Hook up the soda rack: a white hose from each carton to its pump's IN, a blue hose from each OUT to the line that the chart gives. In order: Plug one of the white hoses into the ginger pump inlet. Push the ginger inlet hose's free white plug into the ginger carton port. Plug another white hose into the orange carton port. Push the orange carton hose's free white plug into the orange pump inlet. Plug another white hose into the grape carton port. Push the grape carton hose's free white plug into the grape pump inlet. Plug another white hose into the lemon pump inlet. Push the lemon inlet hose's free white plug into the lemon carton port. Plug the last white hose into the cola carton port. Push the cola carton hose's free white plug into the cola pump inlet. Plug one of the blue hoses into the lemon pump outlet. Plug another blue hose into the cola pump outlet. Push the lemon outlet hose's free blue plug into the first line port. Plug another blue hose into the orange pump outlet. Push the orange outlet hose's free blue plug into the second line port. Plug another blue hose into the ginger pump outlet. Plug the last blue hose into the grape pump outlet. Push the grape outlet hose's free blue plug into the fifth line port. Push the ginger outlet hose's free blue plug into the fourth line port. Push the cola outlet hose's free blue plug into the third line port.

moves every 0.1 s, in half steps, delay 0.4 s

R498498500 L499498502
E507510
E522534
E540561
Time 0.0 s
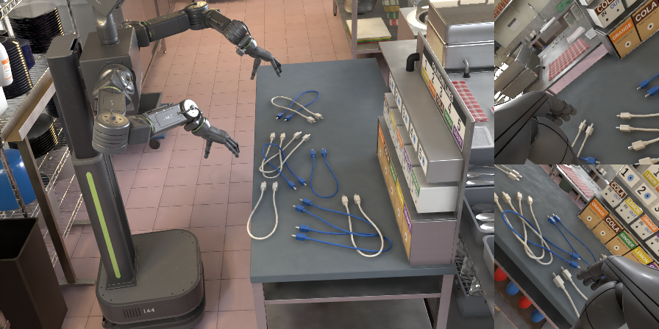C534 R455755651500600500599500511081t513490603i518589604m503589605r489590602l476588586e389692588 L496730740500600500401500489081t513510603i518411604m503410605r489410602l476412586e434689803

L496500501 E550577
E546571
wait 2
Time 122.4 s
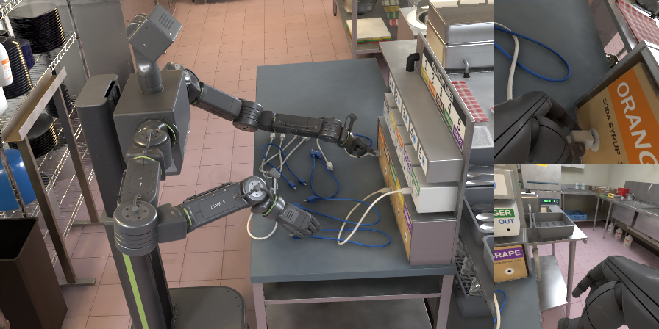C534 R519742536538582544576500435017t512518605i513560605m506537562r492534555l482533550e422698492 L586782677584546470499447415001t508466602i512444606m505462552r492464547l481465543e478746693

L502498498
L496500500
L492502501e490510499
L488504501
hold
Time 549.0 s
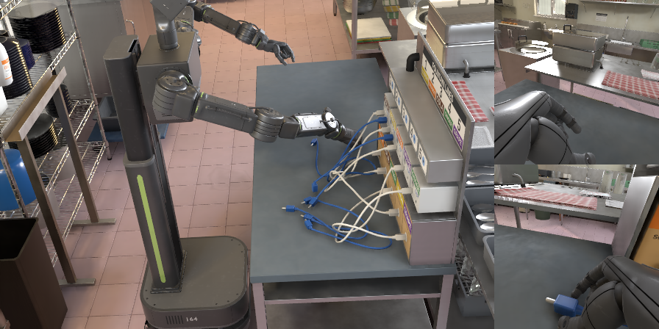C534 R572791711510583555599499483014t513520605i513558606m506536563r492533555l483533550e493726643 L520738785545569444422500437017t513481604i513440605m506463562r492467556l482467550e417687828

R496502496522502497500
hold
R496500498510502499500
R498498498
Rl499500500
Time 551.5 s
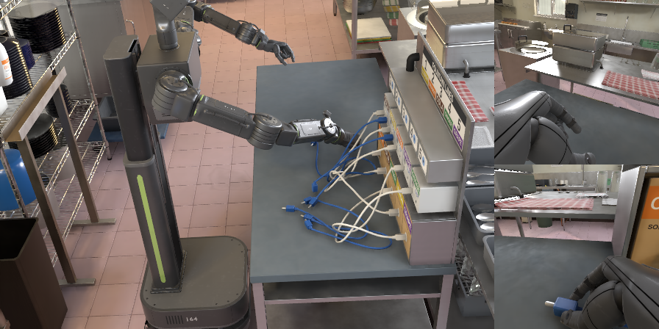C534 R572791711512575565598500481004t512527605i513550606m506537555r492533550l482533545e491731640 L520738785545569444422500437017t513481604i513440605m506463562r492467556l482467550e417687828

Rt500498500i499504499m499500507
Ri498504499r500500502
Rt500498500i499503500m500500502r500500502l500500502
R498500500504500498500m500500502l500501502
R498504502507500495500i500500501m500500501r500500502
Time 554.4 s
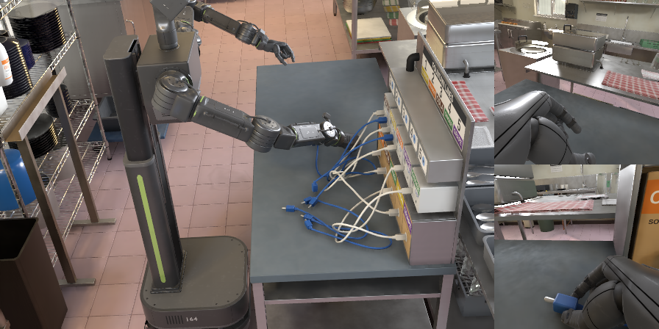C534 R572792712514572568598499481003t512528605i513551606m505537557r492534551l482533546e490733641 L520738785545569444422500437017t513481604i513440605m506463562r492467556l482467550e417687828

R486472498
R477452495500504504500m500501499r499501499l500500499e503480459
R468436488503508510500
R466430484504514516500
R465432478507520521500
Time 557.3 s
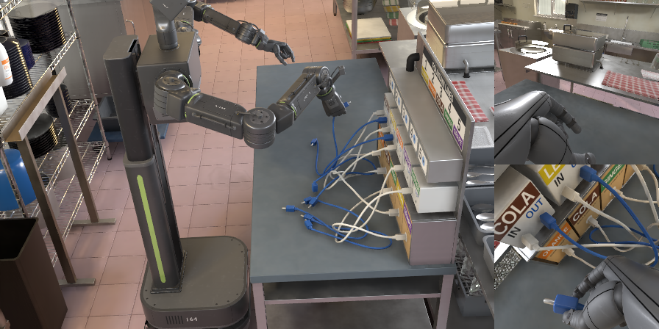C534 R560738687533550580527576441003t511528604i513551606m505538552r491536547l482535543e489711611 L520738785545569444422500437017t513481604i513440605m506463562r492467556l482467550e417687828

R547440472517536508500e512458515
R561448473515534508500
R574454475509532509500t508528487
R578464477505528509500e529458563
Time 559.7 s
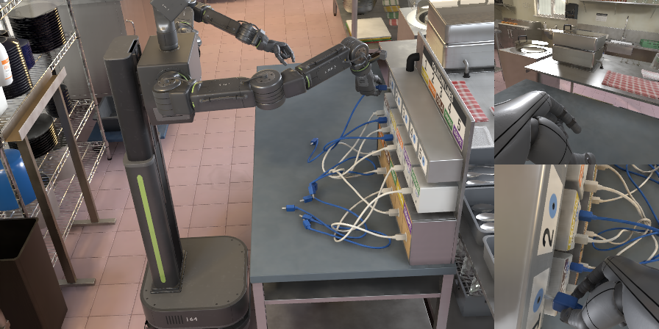C534 R588718676557547567483587453004t514528605i513551606m505538552r491536547l482535543e497690631 L520738785545569444422500437017t513481604i513440605m506463562r492467556l482467550e417688828

hold
R496496498500498498500
R494494499500496496500
R494492499500494496500
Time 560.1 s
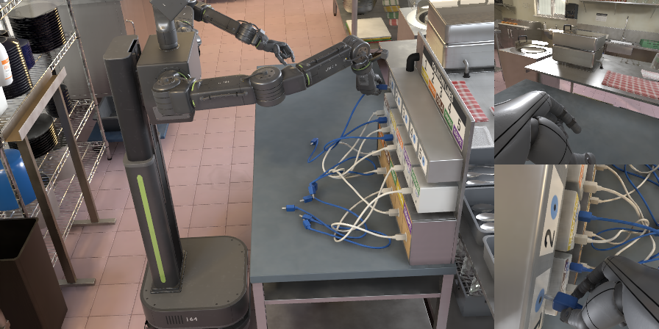C534 R588718676557548567482587453003t514528605i513551606m505538552r491536547l482535543e498689633 L520738785545569444422500437017t513481604i513440605m506463562r492467556l482467550e417687828

R496492498500494496500t504528487
hold
hold
R496496500
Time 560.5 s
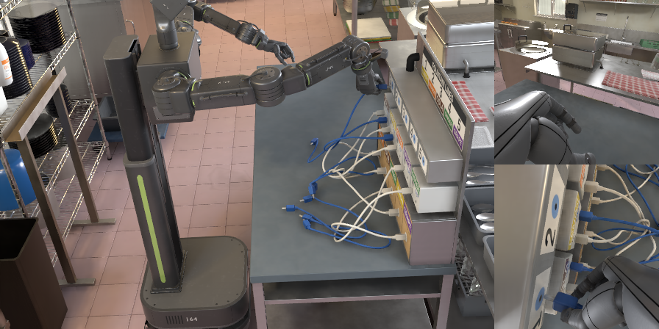C534 R588717677556547568484587453003t514528604i513551606m505538552r491536547l482535543e497689632 L520738785545569444422500437017t513481604i513440605m506463562r492467556l482467550e417687828

hold
R496498498
hold
hold
hold
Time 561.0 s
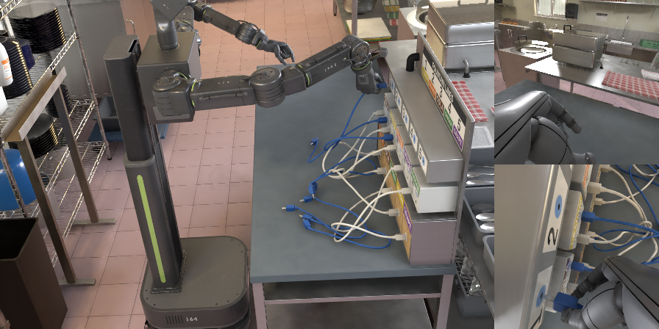C534 R588717677555547569486587452003t513528604i513551606m505538552r491536547l482535543e497689632 L520738785545569444422500437017t513481604i513440605m506463562r492467556l482467550e417687828

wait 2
R498498496t503528487
R500498496
R502498496
R502498498
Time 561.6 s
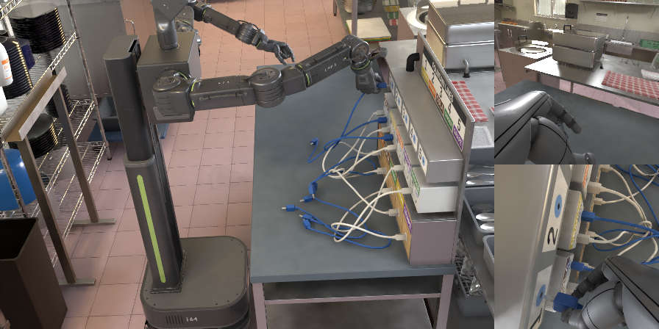C534 R588717677555547569486587452003t513528604i513551606m505538552r491536547l482535543e497689632 L520738785545569444422500437017t513481604i513440605m506463562r492467556l482467550e417687828

R504498498
R504498498
R504498498
hold
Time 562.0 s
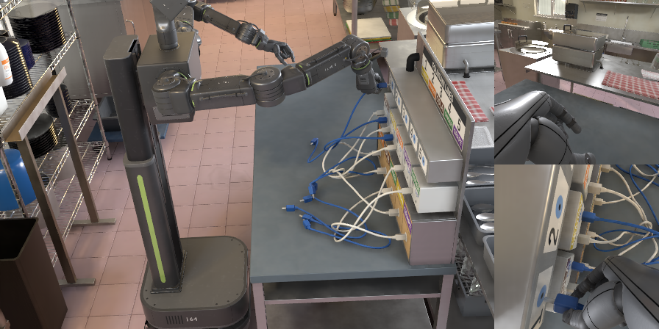C534 R588717677555547569486587452003t511529604i513551606m505538552r491536547l482535543e497689632 L520738785545569444422500437017t513481604i513440605m506463562r492467556l482467550e417687828

R502498498
R502500498500500498500
R504500498t509527488
R496498498500500500500
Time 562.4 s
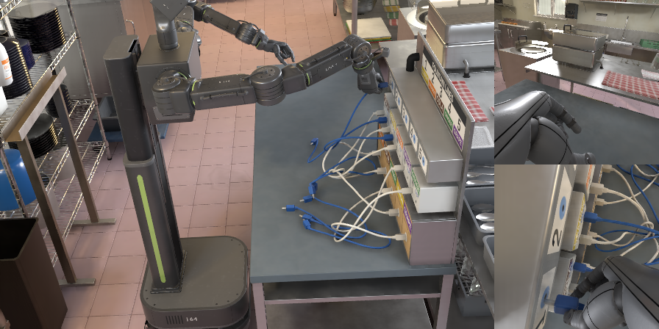C534 R589717676555547569486587452003t510529604i513552606m505538552r491536547l482535543e498688634 L520738785545569444422500437017t513481604i513440605m506463562r492467556l482467550e417687828

R496498498
hold
hold
hold
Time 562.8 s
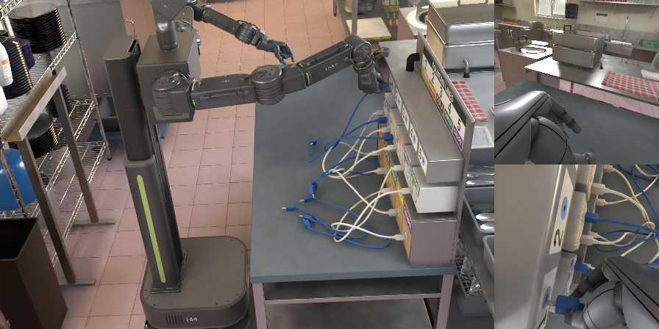C534 R590717676555547569486587452003t509529604i513552606m505538552r491536547l482535543e498689635 L519738785545569444422500437017t513481604i513440605m506463562r492467556l482467550e417687828

hold
R498500496
hold
R500502496
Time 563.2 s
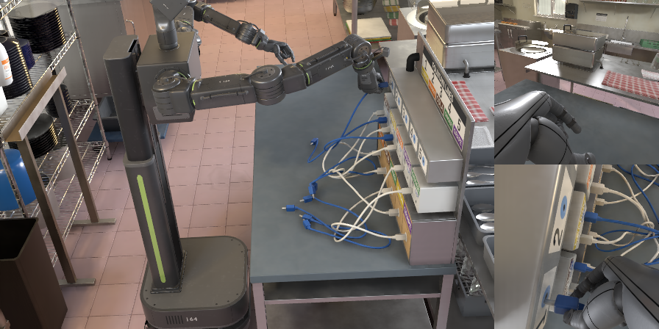C534 R589717677555547569486587452003t510529604i513552606m505538552r491536547l482535543e498688635 L520738785545569444422500437017t513481604i513440605m506463562r492467556l482467550e417687828

R499504494
Rt509528487
R499506494
hold
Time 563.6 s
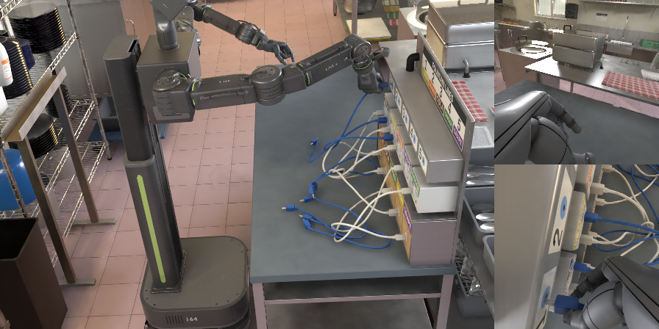C534 R589717677555547569486587452003t510529604i513551606m505538552r491536547l482535543e498688634 L520738785545569444422500437017t513481604i513440605m506463562r492467556l482467550e417687828

R498504496
R498504496
hold
hold
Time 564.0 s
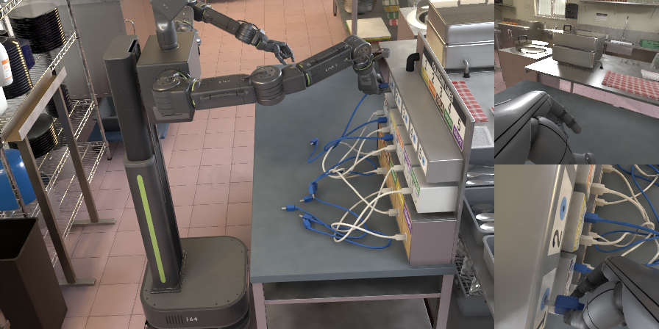C534 R590717676555547569486587452003t510529604i513551606m505538552r491536547l482535543e498689634 L520738785545569444422500437017t513481604i513440605m506463562r492467556l482467550e417687828

R498500496
R500500496
R502498498
R504498498
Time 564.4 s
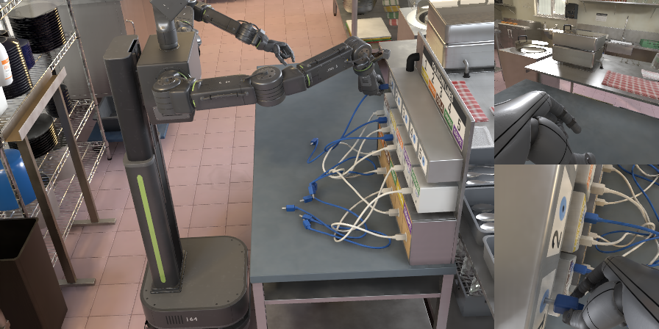C534 R590718676555547569486587452003t511529604i513551606m505538552r491536547l482535543e498689634 L520738785545569444422500437017t513481604i513440605m506463562r492467556l482467550e417687828

R506498497
hold
R498498498t510528487
R496500498
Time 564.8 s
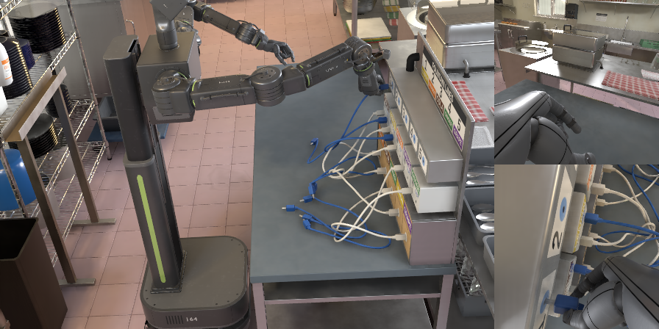C534 R590718676555547569486587452003t511529604i513551606m505538552r491536547l482535543e498689634 L520738785545569444422500437017t513481604i513440605m506463562r492467556l482467550e417687828

R496500498
hold
hold
hold
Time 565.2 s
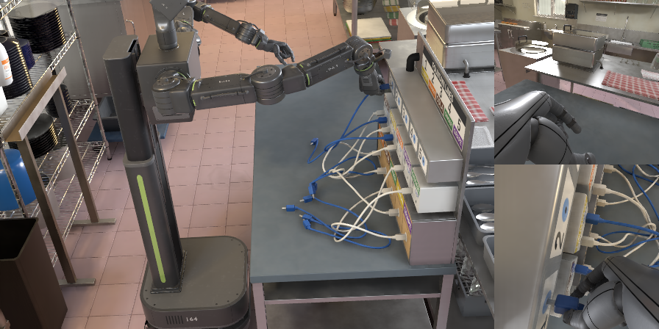C534 R590718676555547569486587452003t511529604i513551606m505538552r491536547l482535543e498689636 L519738785545569444422500437017t513481604i513440605m506463562r492467556l482467550e417687828

R498500498502502496500
R498500498501502492500
R498498498501502488500
R500498498499504488500
R500496498499504488500
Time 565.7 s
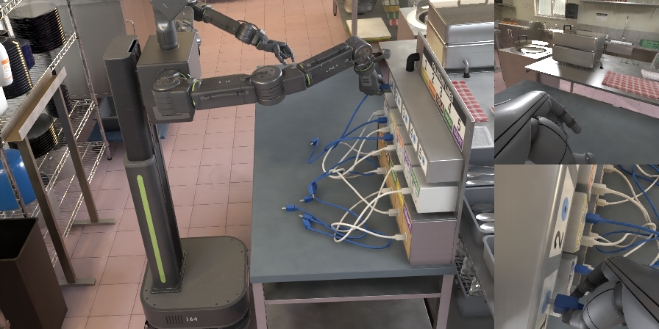C534 R590718676555547569486587452003t511528604i513551606m505538552r491536547l482535543e498689635 L520738785545569444422500437017t513481604i513440605m506463562r492467556l482467550e417687828

R500496500499504488500
R500496500501504488500
R500498500501502488500
R500498500501502488500
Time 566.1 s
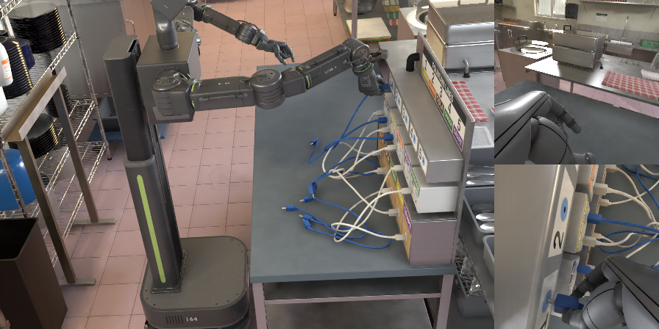C534 R590718676558544568490587452003t512529604i513552606m505538552r491536547l482535543e497690631 L520738785545569444422500437017t513481604i513440605m506463562r492467556l482467550e417687828

R500498500501502488500
R500498500501502490500
hold
hold
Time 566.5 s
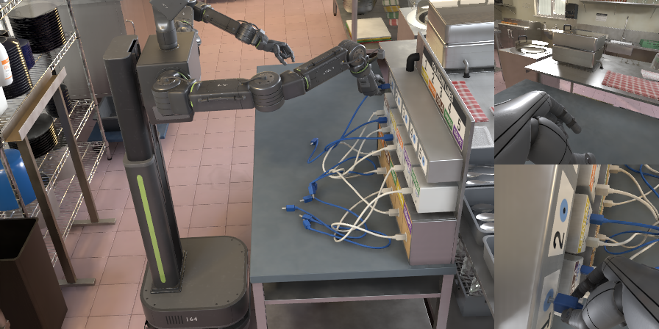C534 R591718676562540567495588452003t514528605i513551606m505538552r491536547l482535543e497691628 L520738785545569444422500437017t513481604i513440605m506463562r492467556l482467550e417687828

hold
R500498498t504528487
hold
hold
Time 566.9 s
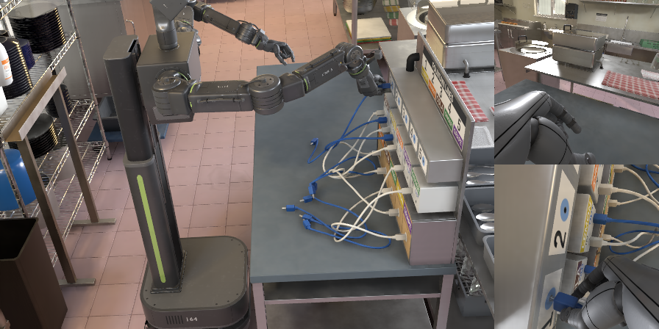C534 R591717676565537566499588452003t515528605i513551606m505538552r491536547l482535543e496692625 L520738785545569444422500437017t513481604i513440605m506463562r492467556l482467550e417687828

R502496498
R506496497
R508494497
R510494497
R510496497t503527488
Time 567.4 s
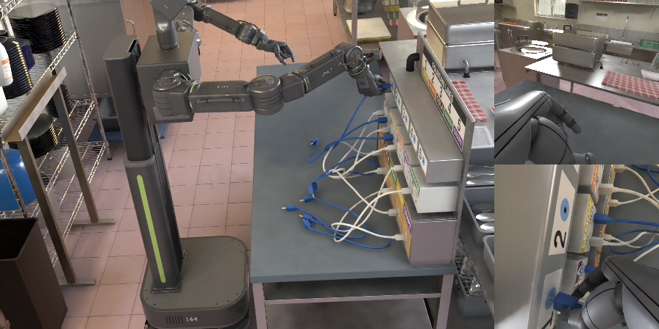C534 R591717676565537566499588452003t515528605i513551606m505538552r491536547l482535543e496692625 L520738785545569444422500437017t513481604i513440605m506463562r492467556l482467550e417687828

R510496499t502528487
hold
hold
hold
